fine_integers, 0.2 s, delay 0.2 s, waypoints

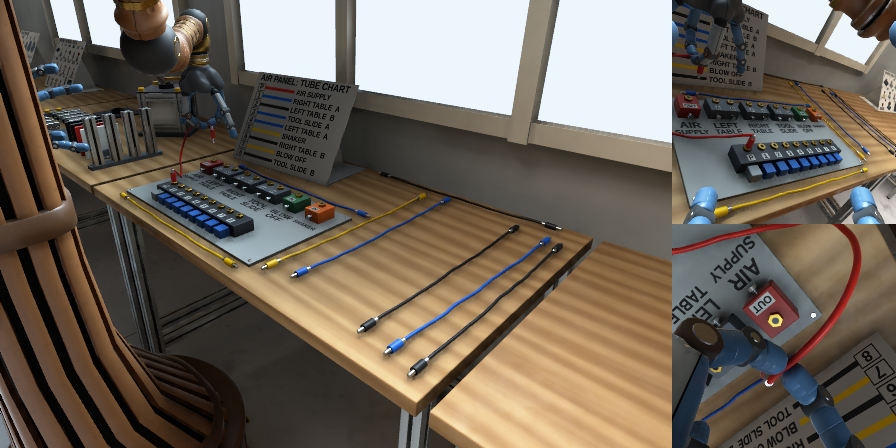R 479 265 144, 1 1 -100, 99 11 1, 2, tips 0 -10 164, 121 0 174, 0 11 165, -121 0 174. L 123 298 244, 84 -55 1, -19 -26 95, 195, tips 0 110 179, 110 0 179, 0 -109 179, -109 0 179. Camera -220 -1006 505, 63 64 -44, 72 -70 0
47891,26536,14361,20986,23354,288,175,0,-1043,16440,12132,-38,17428,-32,1093,16461,-12090,17,17434,12293,29773,24393,15622,5387,10293,19540,0,10976,17861,11007,0,17862,0,-10940,17936,-10927,-1,17931

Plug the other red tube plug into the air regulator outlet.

47489,27512,11739,20530,23733,56,0,0,-507,16049,12192,-37,17446,-35,223,15854,-12070,45,17457,12314,29704,24408,15622,5380,10290,19540,0,11028,17867,10979,1,17944,-1,-10982,17921,-10993,-1,17949
